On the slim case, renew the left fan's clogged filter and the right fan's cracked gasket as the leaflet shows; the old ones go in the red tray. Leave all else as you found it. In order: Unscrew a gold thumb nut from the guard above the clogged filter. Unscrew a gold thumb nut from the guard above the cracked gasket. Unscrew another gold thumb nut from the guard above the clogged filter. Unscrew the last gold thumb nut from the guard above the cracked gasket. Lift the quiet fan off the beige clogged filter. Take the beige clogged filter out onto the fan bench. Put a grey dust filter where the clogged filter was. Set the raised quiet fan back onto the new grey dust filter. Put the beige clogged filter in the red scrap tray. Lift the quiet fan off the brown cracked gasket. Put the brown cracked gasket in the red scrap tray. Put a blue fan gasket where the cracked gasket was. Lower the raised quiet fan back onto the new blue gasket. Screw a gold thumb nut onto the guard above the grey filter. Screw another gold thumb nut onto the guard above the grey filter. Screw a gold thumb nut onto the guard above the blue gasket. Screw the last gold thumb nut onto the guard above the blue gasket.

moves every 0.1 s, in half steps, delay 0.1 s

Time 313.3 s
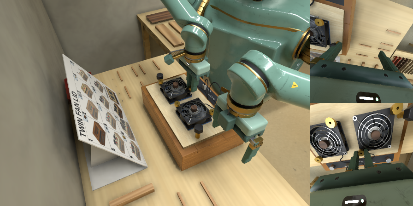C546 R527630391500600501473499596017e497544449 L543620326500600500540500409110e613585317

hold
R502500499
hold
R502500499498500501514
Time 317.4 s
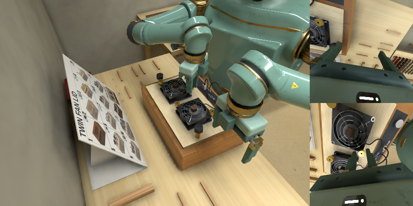C546 R527630390500600500558500582017e479597440 L543620326500600500540500409110e612585317

hold
hold
R500498500500524500500
R500498500500564500500
R501498502500592500500
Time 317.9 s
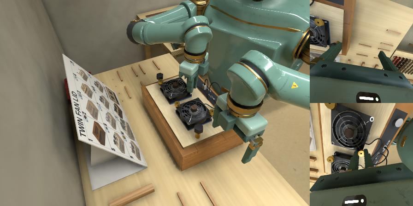C546 R527630390500600500568500573017e479594440 L543620326500600500540500409110e612585317

R501498502500602500500
R503498503500602500500
R503498503500602500500
R504498505500602500500
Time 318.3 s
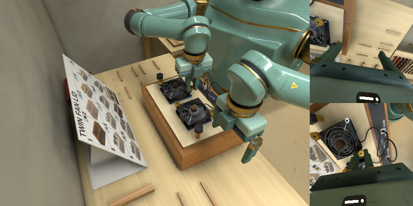C546 R526630390500600499600500506017e478584443 L543620326500600500540500409110e612585317

R504498505500600500500
R505498503502602499500
R505498503502602499500
R508498503502602499500
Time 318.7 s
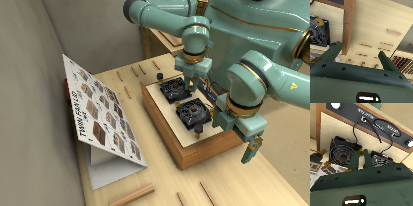C546 R526630390500600499575500434017e480573445 L543620326500600500540500409110e612585317

R507498502502602499500
R508498501502602499500
R508498501502602499500
R510498499499602498500
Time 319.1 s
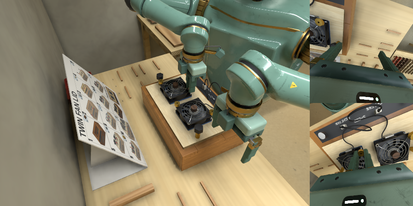C546 R526630390499600500508500400017e483563447 L543620326500600500540500408110e612585317

R510498499499602498500
R509498498499602498500
R509498498499604498500
R507500496499604498500
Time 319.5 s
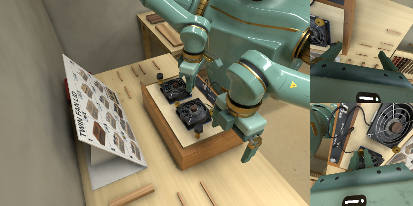C546 R526630391499600500437499423017e488554448 L543620327500600500540500409110e612585317

R507500496499604498500
R507500496499602498500
R506500495499604498500e531468499
R506500495500582500500e519482497
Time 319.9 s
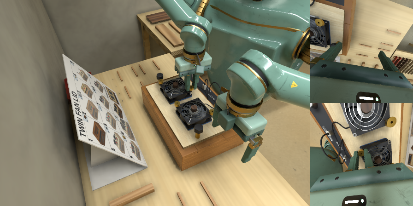C546 R526630391500600500401500489017e495545449 L543620326500600500540500409110e612585317

R505500496500540500500
R503500495499512498500
hold
hold
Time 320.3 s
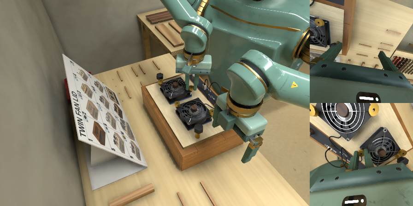C546 R526630391499600501401499515017e496545449 L543620326500600500540500409110e612585317

R503500495499502498515
R503500495499502498513
hold
hold
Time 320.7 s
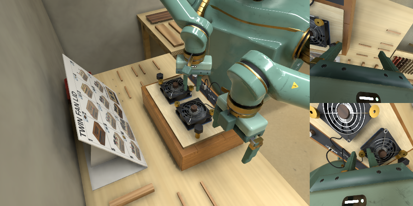C546 R527630390500600501401500516030e496545448 L543620326500600500540500409110e613585317

R501494504
R500484503
R501472502
R501464502e494500511
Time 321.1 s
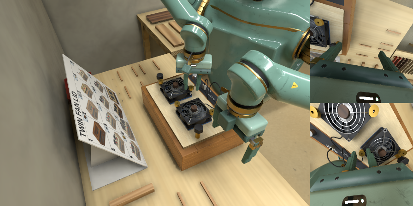C546 R527628390500600500401500516030e496544450 L543620326500600500540500409110e612585317

R495454512500500500525e486498526
R481446536e484490551
R472448562500500500538e475490575
R465464584e467500593
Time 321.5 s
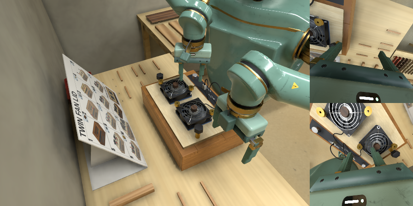C546 R524617396500600500401500516070e492542461 L543620326500600500540500409110e612585317

R458476595501500502521e464510601
R458480595e461526601
R464482580503500500509e466532586
R474488558e482522561
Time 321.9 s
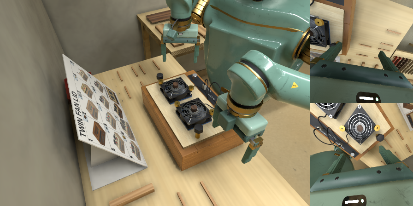C546 R515612415500600499401500516110e484547482 L543620326500600500540500409110e613585317

R485494532e492510536
R495498512e499500514
hold
R501500502
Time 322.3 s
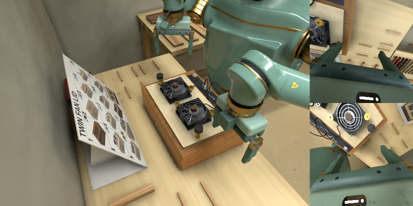C546 R512610421500600500401500516110e483548487 L543620326500600500540500409110e613585317

R501500502500500500500
hold
hold
hold
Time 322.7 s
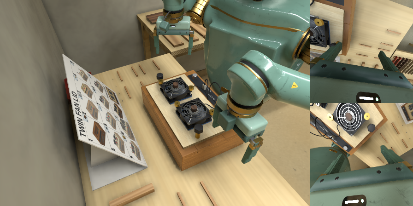C546 R512610421500600500401500516110e483548487 L543620326500600500540500409110e612585317

hold
hold
hold
hold
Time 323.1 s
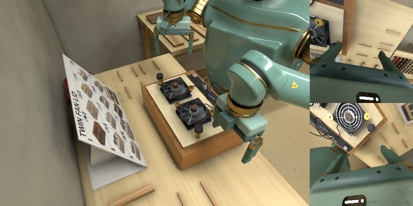C546 R512611421500600500401500516110e483548487 L543620326500600500540500409110e612585317

hold
hold
